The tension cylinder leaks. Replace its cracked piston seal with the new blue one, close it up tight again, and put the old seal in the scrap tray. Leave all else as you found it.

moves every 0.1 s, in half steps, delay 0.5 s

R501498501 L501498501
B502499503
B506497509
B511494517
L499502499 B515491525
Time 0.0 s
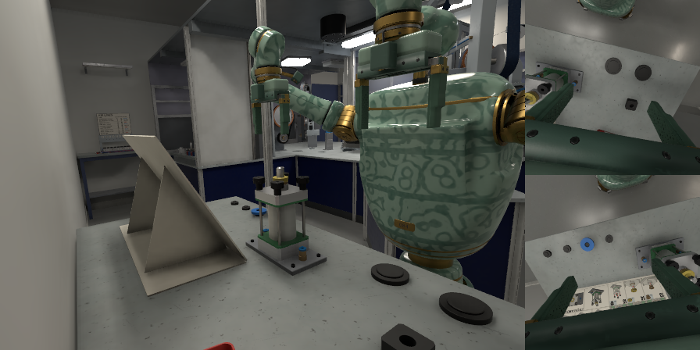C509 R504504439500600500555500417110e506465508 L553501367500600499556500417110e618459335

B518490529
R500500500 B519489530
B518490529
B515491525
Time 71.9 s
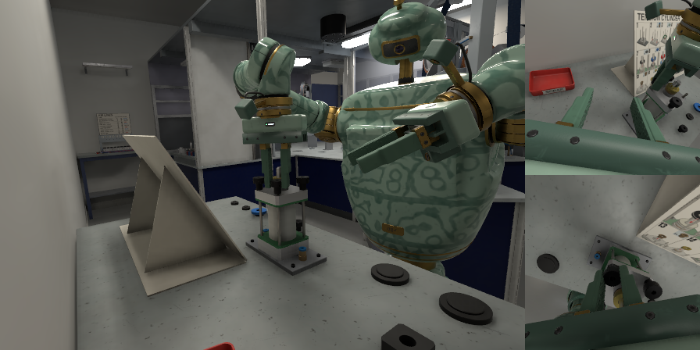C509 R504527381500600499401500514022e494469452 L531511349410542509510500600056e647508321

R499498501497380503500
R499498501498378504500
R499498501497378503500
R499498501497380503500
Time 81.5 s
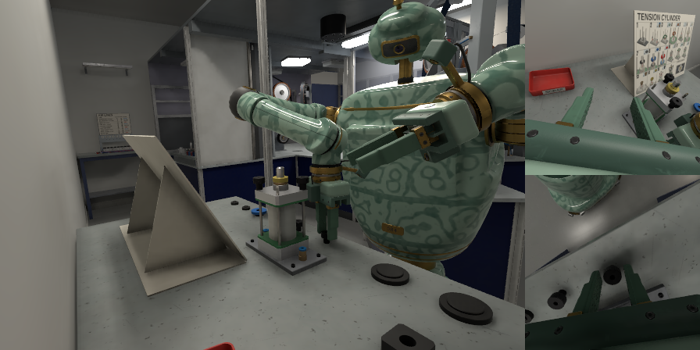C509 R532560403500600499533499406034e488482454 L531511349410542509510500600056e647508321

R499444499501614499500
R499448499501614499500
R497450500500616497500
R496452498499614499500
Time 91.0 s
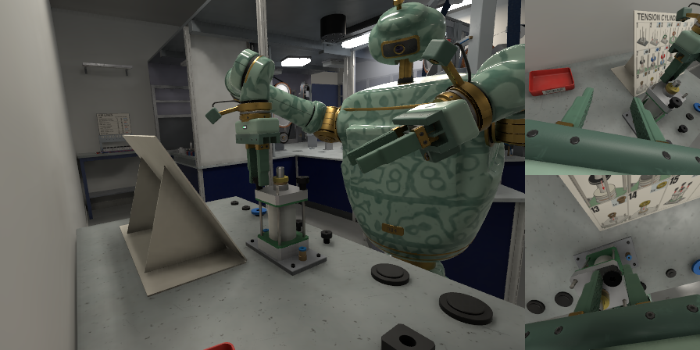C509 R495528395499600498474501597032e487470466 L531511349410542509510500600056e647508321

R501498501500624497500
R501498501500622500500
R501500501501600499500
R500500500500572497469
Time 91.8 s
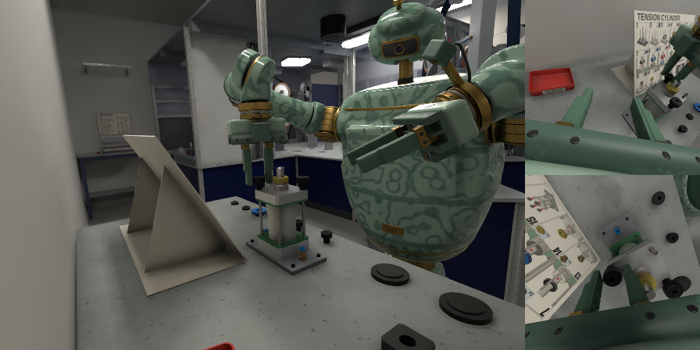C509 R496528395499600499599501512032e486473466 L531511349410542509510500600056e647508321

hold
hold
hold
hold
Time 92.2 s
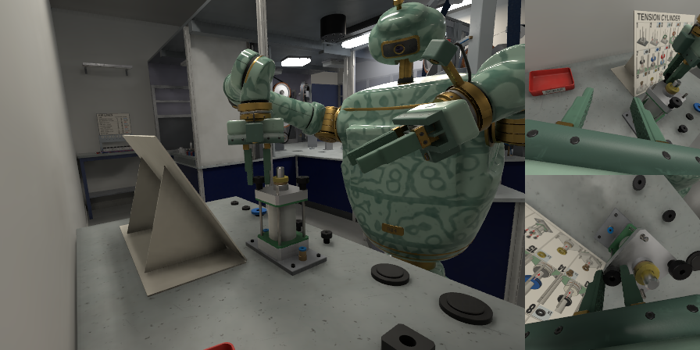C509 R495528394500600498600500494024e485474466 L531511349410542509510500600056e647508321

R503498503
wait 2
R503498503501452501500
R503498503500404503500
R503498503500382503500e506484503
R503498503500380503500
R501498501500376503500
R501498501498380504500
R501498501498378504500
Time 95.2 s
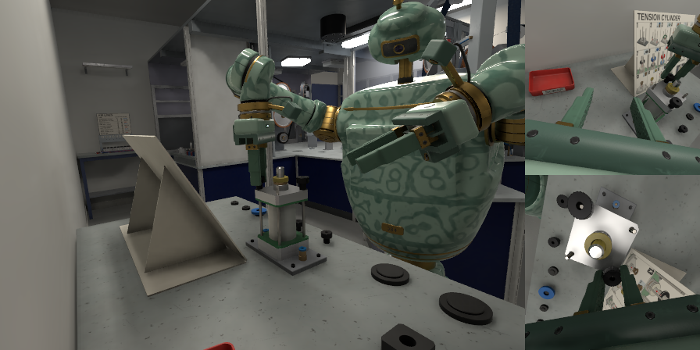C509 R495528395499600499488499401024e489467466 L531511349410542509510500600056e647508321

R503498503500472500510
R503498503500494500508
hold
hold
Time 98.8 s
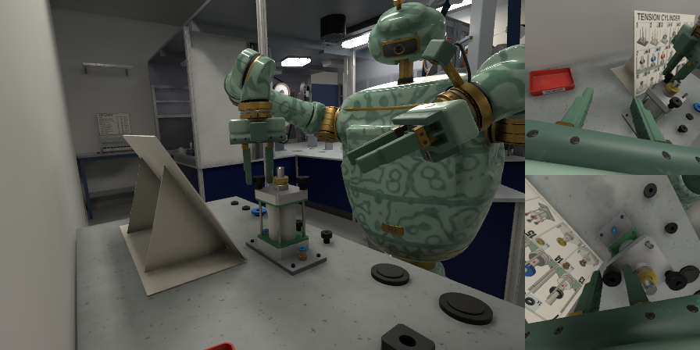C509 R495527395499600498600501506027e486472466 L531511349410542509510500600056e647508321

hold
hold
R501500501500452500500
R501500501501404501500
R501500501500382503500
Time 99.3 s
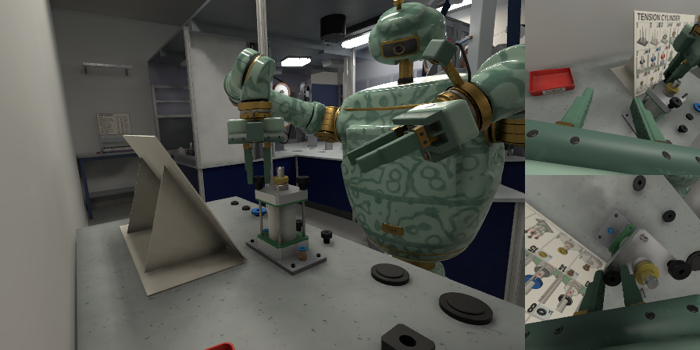C509 R495527395499600499600501494024e486473466 L531511349410542509510500600056e647508321

R501500501500380503500
R501500501500382503500
R501500501500380503500
R501500501498380504500
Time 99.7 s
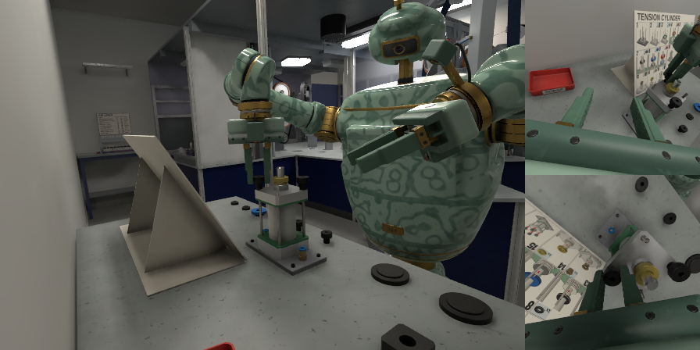C509 R495527395499600499600501507024e486472466 L531511349410542509510500600056e647508321

R501500501498380504500
R501500501498378504500
R503500500499380501500
R503500500499378501500
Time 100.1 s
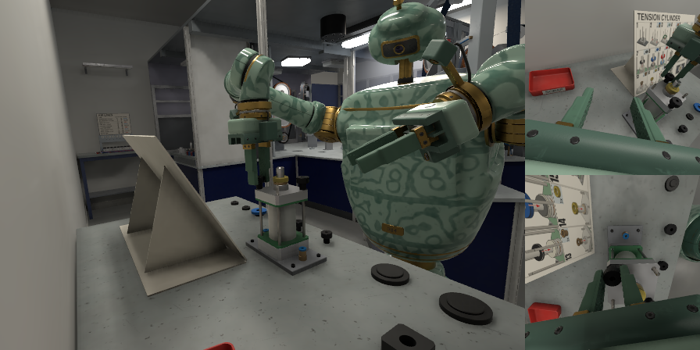C509 R495527395500600499552501586024e487471466 L531511349410542509510500600056e647508321

R501500501499380501500
R501500501499380501500
R501500501500378503500
R501500501500378503500
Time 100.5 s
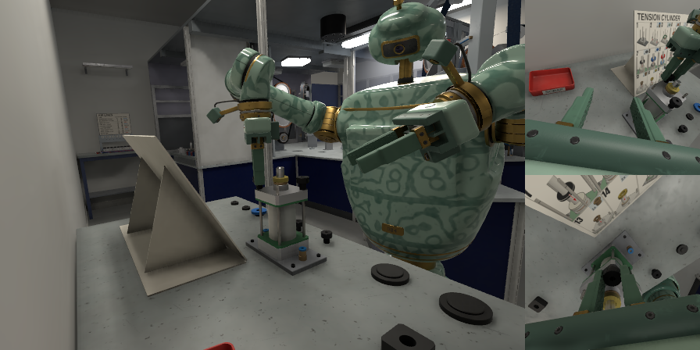C509 R495527395499600499469501595024e487469466 L531511349410542509510500600056e647508321

R501500501500378503500
R501500501500380503500
R501500501500380503500
R501500501500380503500
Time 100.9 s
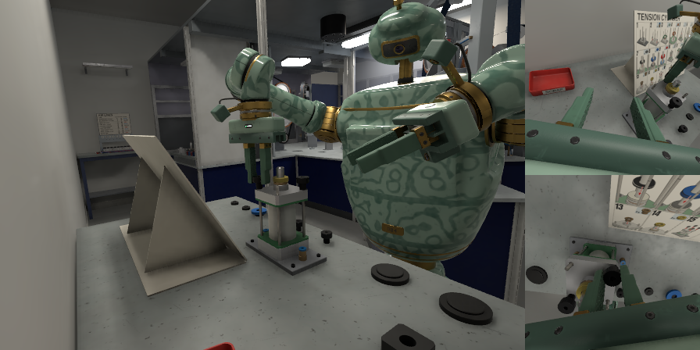C509 R495527395500600499408500538024e488468466 L531511349410542509510500600056e647508321

R501500501500380503500
R501500501500380503500
R501500501500380503500e504492499
R501500501500378503500
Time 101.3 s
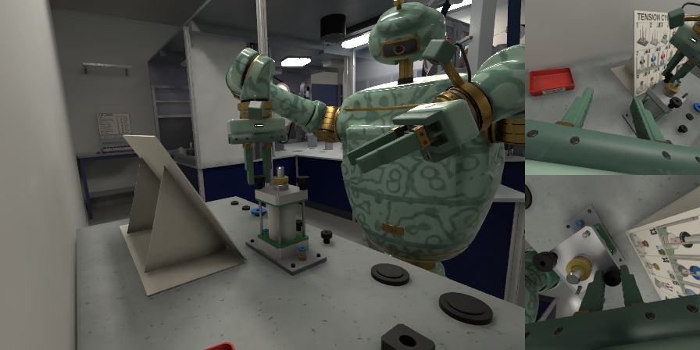C509 R495527395500600499411499454024e488468466 L531511349410542509510500600056e647508321

R501500501499380501500
R501500501499378501500
R501500501499388501500
R501500501499428501500
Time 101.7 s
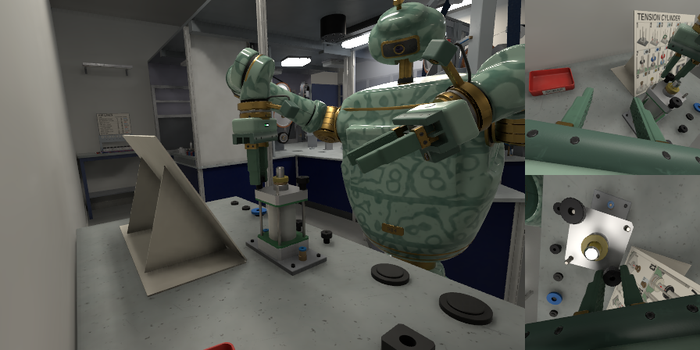C509 R495527395500600499477499403024e489466466 L531511349410542509510500600056e647508321

R501500501499472501510
R501500501500496500508
hold
hold
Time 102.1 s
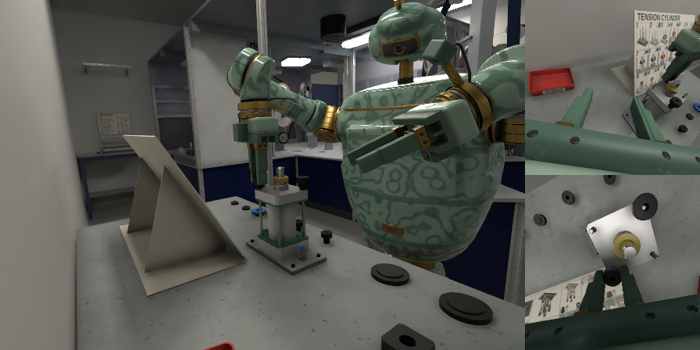C509 R495527395499600499560500420024e489466466 L531511349410542509510500600056e647508321

R501498501500508500500
R501498501500550500500
R500498500499596499500
R500500500499620499500
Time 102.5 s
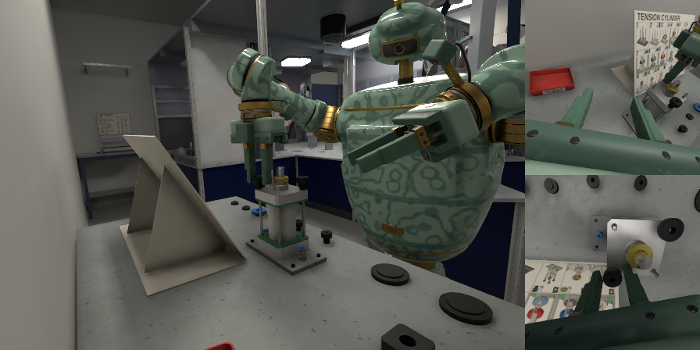C509 R496527395499600499575500434032e489466466 L531511349410542509510500600056e647508321

R501498501499624499500
R501498501499624499500e501496501
R501500501500626497500
R500500500500626497500
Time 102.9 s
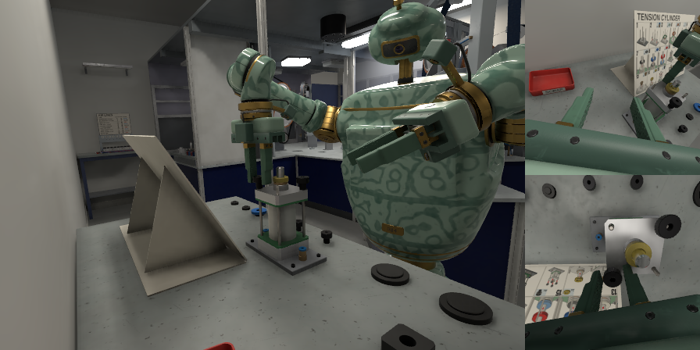C509 R496527395499600499558500419032e489466466 L531511349410542509510500600056e647508321

R500498500499622499500
R501498501500622500500
R501500501500624497500
R501500501500624497500
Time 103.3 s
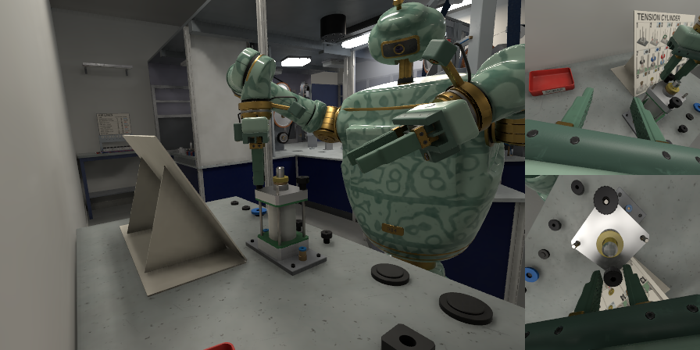C509 R496527395499600498473498404032e489466466 L531511349410542509510500600056e647508321

R500500500499624499500
R501498501500624500500
R501498501500626497500
R501498501500624497500
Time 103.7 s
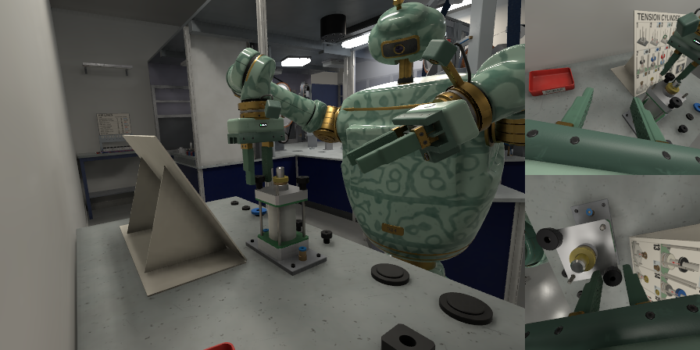C509 R496527395499600499408499461032e488467466 L531511349410542509510500600056e647508321

R500500500500624497500
R500500500500622500500
R500500500500626500500
R501498501500624497500
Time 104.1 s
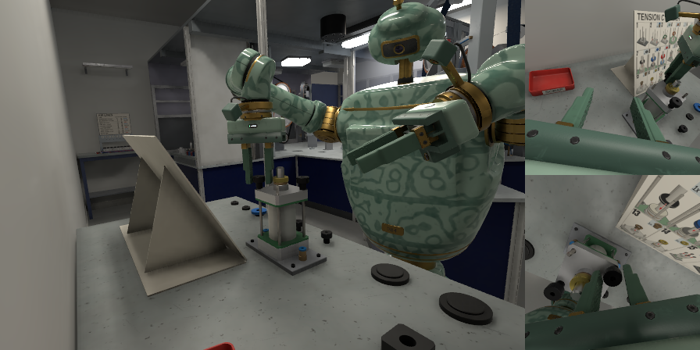C509 R496527395499600499407500537032e488468466 L531511349410542509510500600056e647508321

R501498501500624497500e499504499
R501498501500626497500
R501500501500624500500
R501500501500626497500
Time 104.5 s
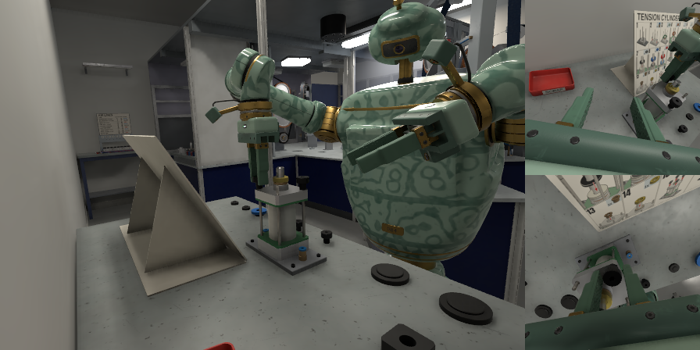C509 R495527395499600499482501598032e487470466 L531511349410542509510500600056e647508321

R501500501500620497500
R500498500499600499500
R500498500500574500469
R501498501500542500500
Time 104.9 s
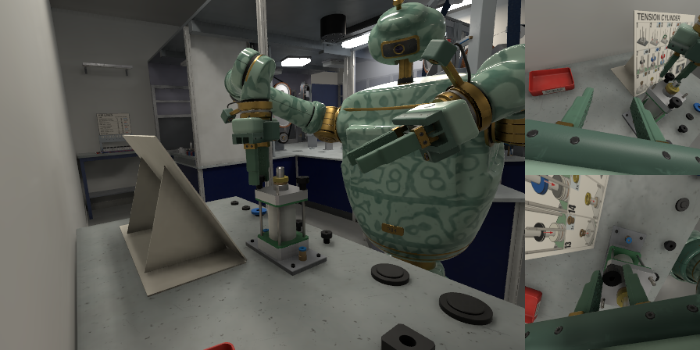C509 R496527395500600499556501583032e487471466 L531511349410542509510500600056e647508321

hold
hold
hold
hold
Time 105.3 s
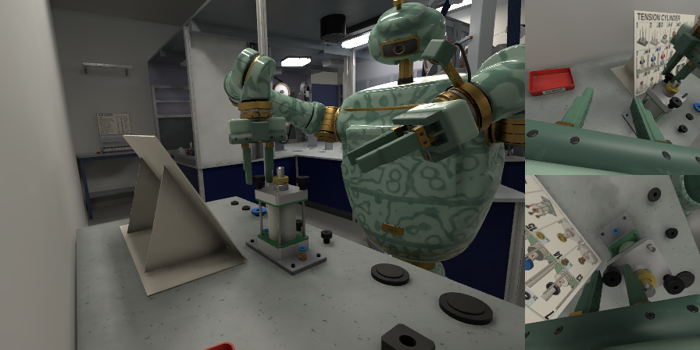C509 R496527395499600498599501513032e486473466 L531511349410542509510500600056e647508321

R501500501500452500500
R501500501500404500500
R501500501501380501500e506486500
R503500500500380503500
R503500500500380503500
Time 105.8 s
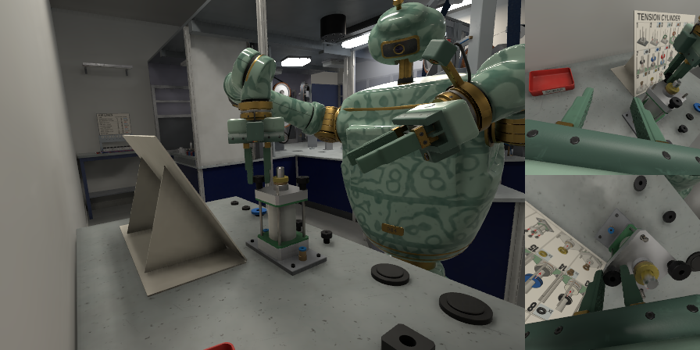C509 R495527395499600498600501495024e486473466 L531511349410542509510500600056e647508321

R501500501500380503500
R501500501500380503500
R501500501498380504500
R503500500498378504500
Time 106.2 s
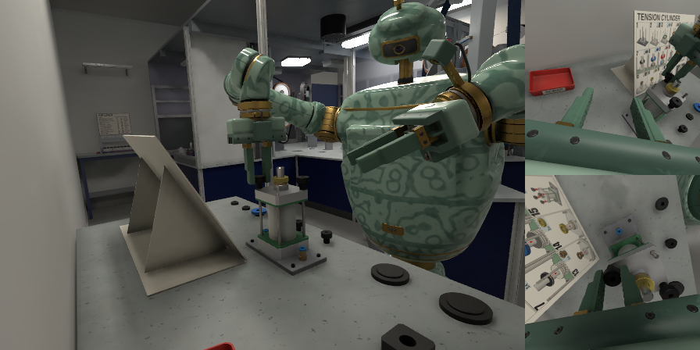C509 R495527395500600499582501557024e487471466 L531511349410542509510500600056e647507321

R503500500497378503500
R503500500499380501500
R503500503499380501500
R503500503499382501500
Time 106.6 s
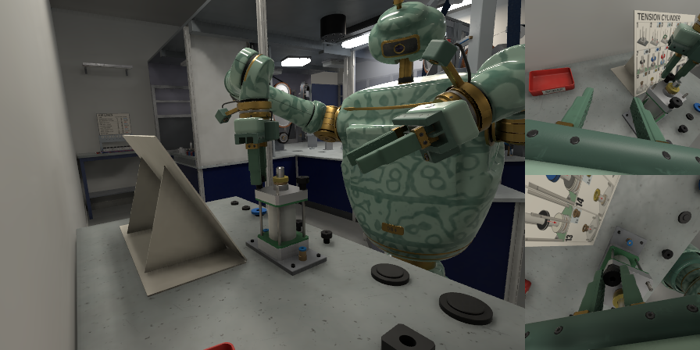C509 R495527395500600499522501598024e487470466 L531511349410542509510500600056e647507321

R503500503500382503500
R501500501500380503500
R501500501500380503500
R501500501500380503500
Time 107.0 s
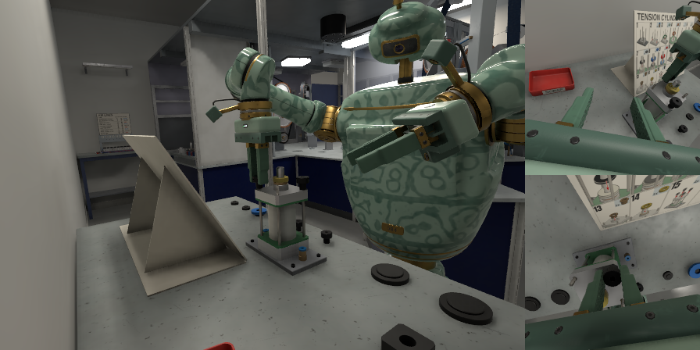C509 R495527395499600499430500572024e488468466 L531511349410542509510500600056e647507321

R501500501500378503500
R501500501500380503500
R501500501500382503500
R501500501500380503500
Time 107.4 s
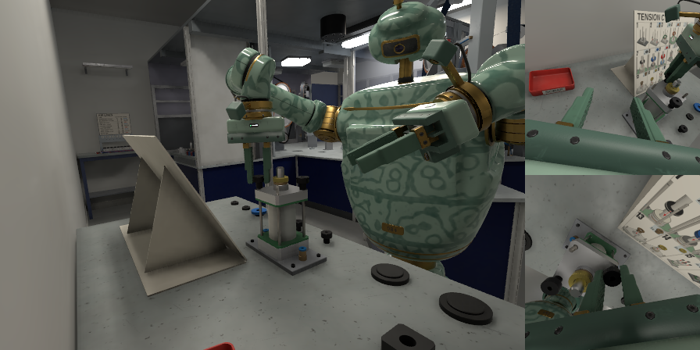C509 R495527394499600498400499505024e488468466 L531511349410542509510500600056e647507321

R501500501498380504500
R501500501498380504500
R501500501500380503500
R501500501500380503500
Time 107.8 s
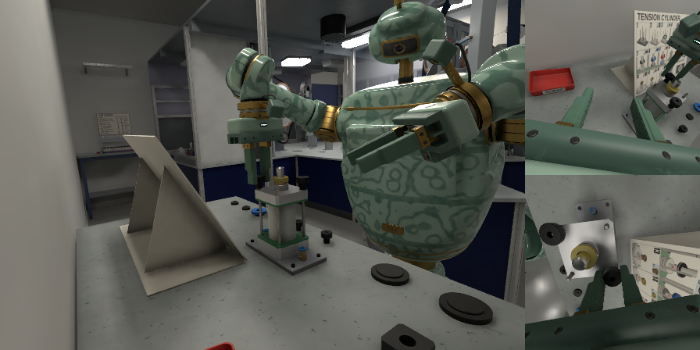C509 R495527395500600498431499427024e488467467 L531511349410542509510500600056e647507321

R501500501499386501500
R501500501500428500500
R501500501500472500510
R501500501500496500508
